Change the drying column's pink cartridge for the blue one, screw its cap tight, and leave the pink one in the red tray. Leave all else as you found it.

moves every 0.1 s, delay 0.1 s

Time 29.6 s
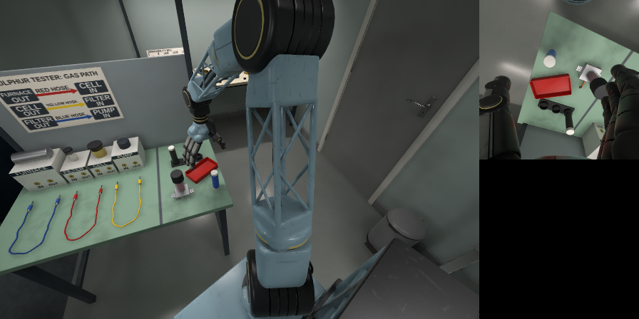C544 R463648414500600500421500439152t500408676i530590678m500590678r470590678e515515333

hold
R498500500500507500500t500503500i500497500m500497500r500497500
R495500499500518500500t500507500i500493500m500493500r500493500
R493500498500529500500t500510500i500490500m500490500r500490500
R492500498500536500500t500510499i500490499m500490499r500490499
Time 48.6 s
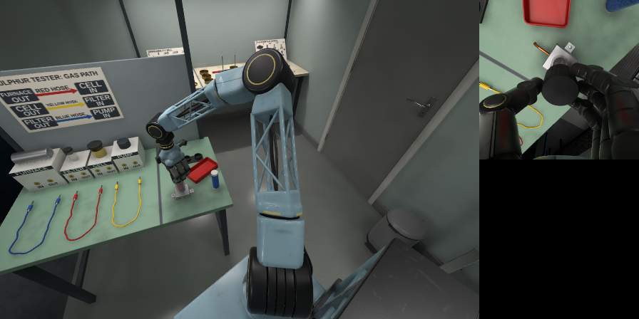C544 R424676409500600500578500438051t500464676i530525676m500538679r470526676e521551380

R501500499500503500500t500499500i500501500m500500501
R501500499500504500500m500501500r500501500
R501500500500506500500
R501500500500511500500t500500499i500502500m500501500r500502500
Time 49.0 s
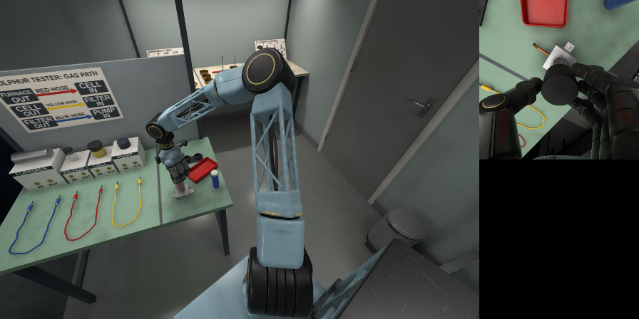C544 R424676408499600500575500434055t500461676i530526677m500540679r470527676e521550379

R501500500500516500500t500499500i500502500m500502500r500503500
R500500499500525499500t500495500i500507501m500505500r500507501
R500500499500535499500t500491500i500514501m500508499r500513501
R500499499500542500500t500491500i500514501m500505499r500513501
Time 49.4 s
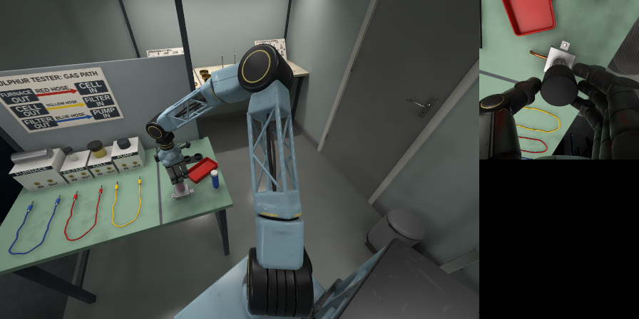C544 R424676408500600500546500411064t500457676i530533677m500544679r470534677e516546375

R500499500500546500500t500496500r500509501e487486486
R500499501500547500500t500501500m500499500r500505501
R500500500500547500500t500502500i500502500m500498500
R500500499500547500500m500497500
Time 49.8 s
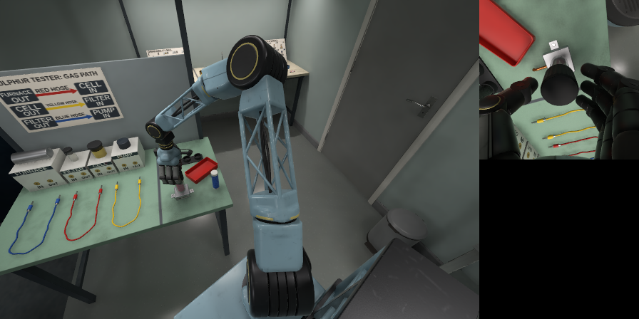C544 R424676408500600500478500402069t500454676i530542678m500546678r470543678e510540369

R501499500500547500500
R500500500500548500500
R500499500500549500500
R500499500500549500500
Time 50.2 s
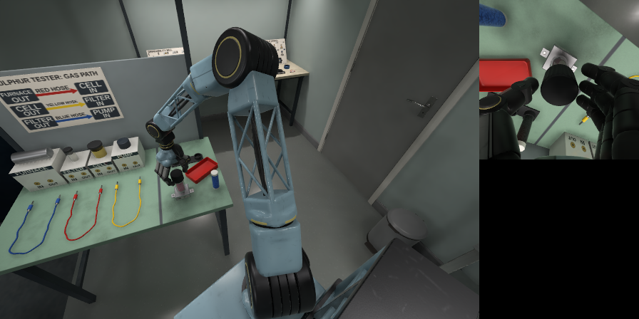C544 R424676409500600500419500442066t500454676i530543678m500544678r470543678e502535362

R500499500500549500500e484492486
R500500499500549500500e485494487
R500500499500549500500
R500500499500550499500
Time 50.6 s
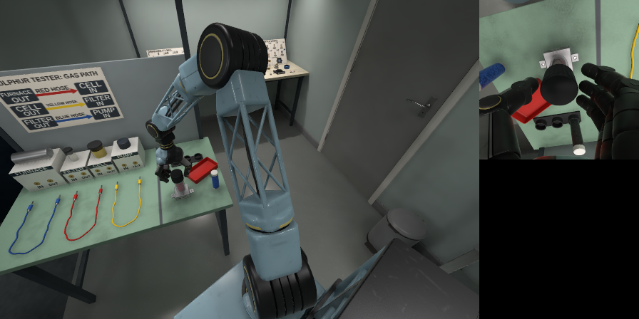C544 R424676408500600500401500512066t500454676i530543678m500544678r470543678e495531356

R500500500500550499500
R500500500500549500500
R500500500500549500500
R500499500500549500500
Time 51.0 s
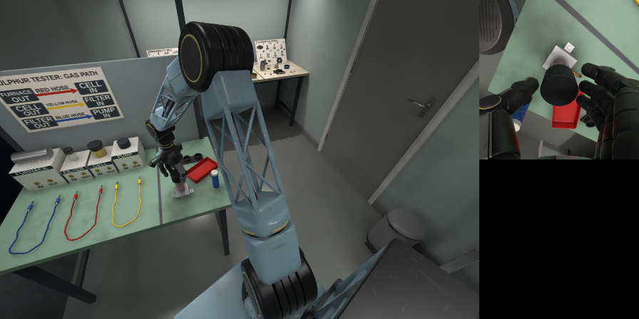C544 R424676408500600500435500576066t500454676i530543678m500544678r470543678e487530350

R500499500500549500500
R500500500500550500500
R500500500500550500500e486498489
R500500500501549500500e486498489
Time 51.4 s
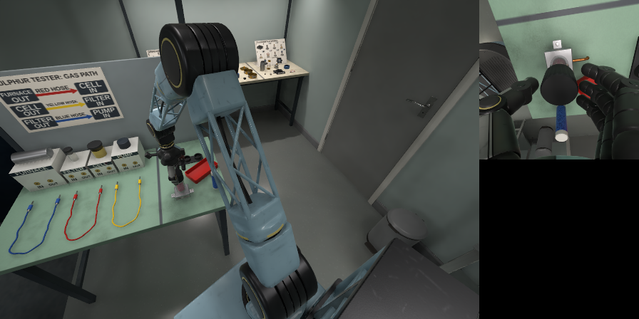C544 R424676408500600499504501600066t500454676i530543678m500544678r470543678e481529345

R501500500501549499500e485499487
R500500499500549500500e484500487
R499500500500550500500e484500487
R500499500500550500500
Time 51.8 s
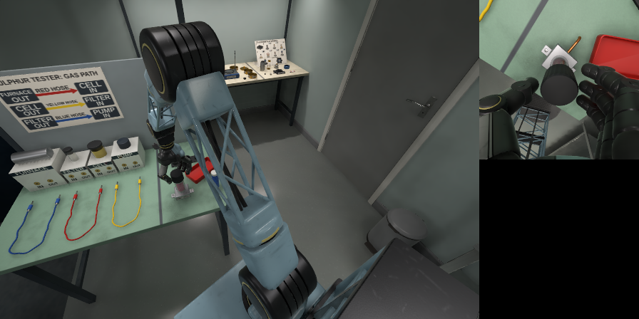C544 R424676408500600500571500570066t500454676i530543678m500544678r470543678e474528339

R500500500500549500500
R500501500500549499500
R500500500500549499500
R499500500500549500500
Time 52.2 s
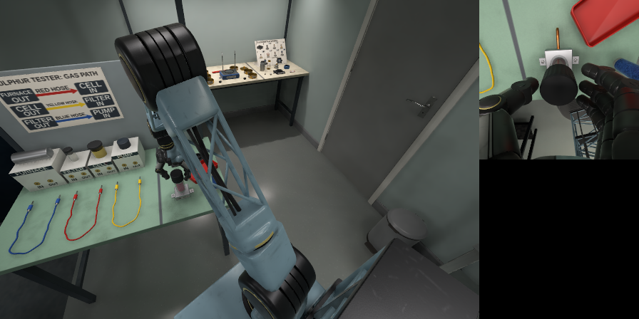C544 R424676408500600500600500504066t500454676i530543678m500544678r470543678e467529334

R500499500500550500500
R501500500500550499500
R500500499500546499500
R500501499501538500500
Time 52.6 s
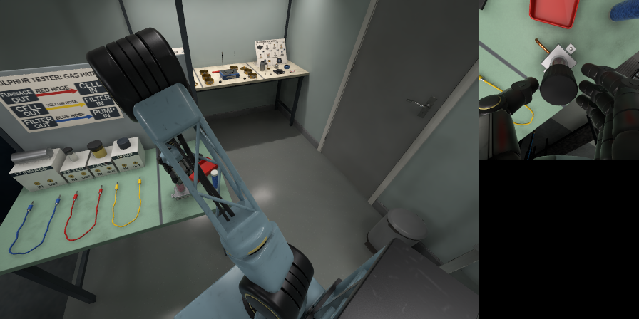C544 R424676408500600499577500436066t500454676i530543678m500544678r470543678e459531328

R500500500501527500500
R500500500500513500500
R500500500
R501500501500500500500
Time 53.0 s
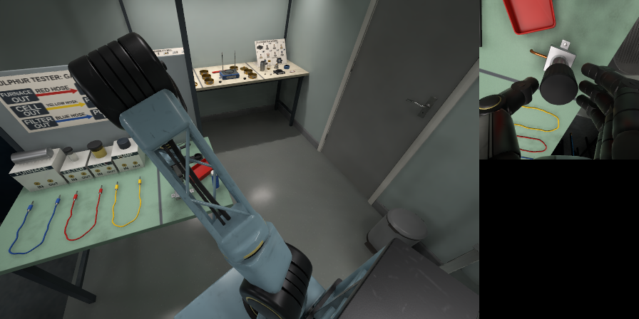C544 R424676408500600500559500419066t500454676i530543678m500544678r470543678e456532326

hold
Rt500503500i500498500m500498500r500497500
R500500500500498500500t500506500i500494500m500494500r500494500
R500500500500497500500t500509500i500491500m500491500r500491500
R500500500500496500500t500511500i500490500m500489500r500490500
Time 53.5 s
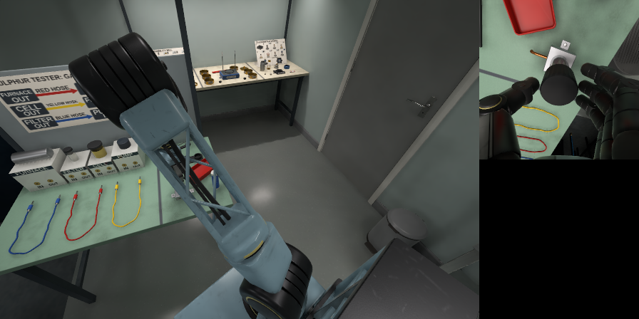C544 R424676408500600500560500420060t500457676i530540678m500540678r470539678e457532326

R500500500500494500500t500503499i500499500m500499499r500499499
R500499500500489500500t500507498i500500499m500497499r500499499
R501500500500483500500t500512497i500498499m500493498r500497499e509497507
R501500500500473500500t500513497i500496499
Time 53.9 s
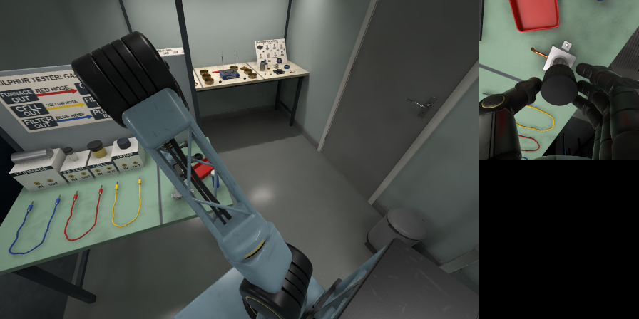C544 R424676408500600500570500428054t500461676i530535677m500539678r470534677e459531328

R501499499500463500500t500515496i500494499m500489498r500494499
R502499499500456500500t500515497
R502499499500452500500r500496500
R502499499500450500500i500498500m500488498r500498500
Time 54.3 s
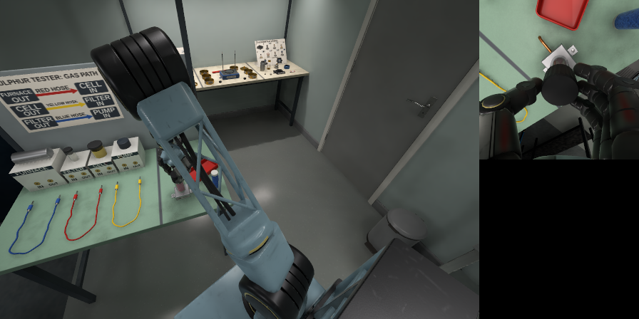C544 R424676408500600500597500477053t500463675i530529676m500539678r470529677e465530332

R502499500500449500500
R502499500500449500500
R502499500500450500500
R502499500500450500500
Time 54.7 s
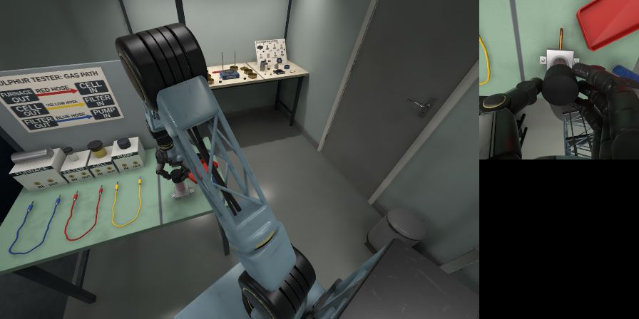C544 R424676408500600500587500550052t500463676i530528676m500539678r470527677e471529337

R502499501499450500500e521499516
R502499501499450500500
R502500502500450501500
R501500501500450501500
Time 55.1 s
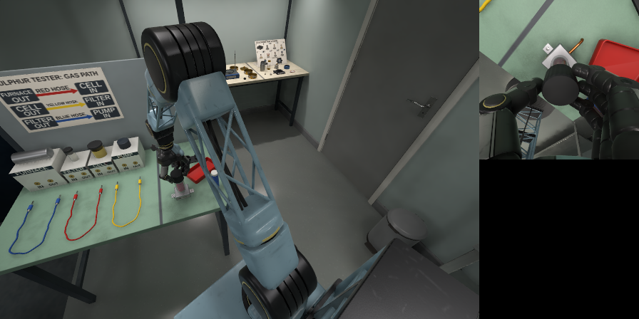C544 R424676408501600500530500595052t500464676i530528676m500539678r470527677e479528343

R501500502500450500500
R500500502500450500500
R500499502499450500500
R500499502499450500500
